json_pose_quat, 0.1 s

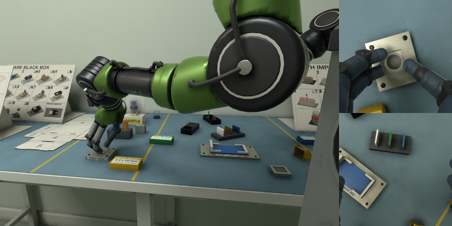R 405 4 165, 50 30 -81, 63 -77 10, 126, tips 0 -75 146, 12 74 147, -12 74 147. L 303 487 35, 12 36 -93, 92 -39 -3, 19, tips 0 18 145, 12 -18 146, -12 -18 146. Camera -231 228 279, 96 10 -25, 10 -100 0
{"right": {"position": [0.405, 0.004, 0.165], "rotation": [0.058, -0.892, -0.334, -0.300], "gripper": 0.126, "thumb": [0.000, -0.075, 0.146], "index": [0.012, 0.074, 0.147], "middle": [-0.012, 0.074, 0.147]}, "left": {"position": [0.303, 0.487, 0.035], "rotation": [0.118, -0.821, -0.538, -0.152], "gripper": 0.019, "thumb": [0.000, 0.018, 0.145], "index": [0.012, -0.018, 0.146], "middle": [-0.012, -0.018, 0.146]}}

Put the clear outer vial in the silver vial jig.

{"right": {"position": [0.405, 0.005, 0.164], "rotation": [0.057, -0.892, -0.334, -0.300]}, "left": {"position": [0.303, 0.487, 0.038], "rotation": [0.118, -0.821, -0.538, -0.151], "gripper": 0.021, "thumb": [0.000, 0.020, 0.145], "index": [0.012, -0.019, 0.146], "middle": [-0.012, -0.020, 0.146]}}
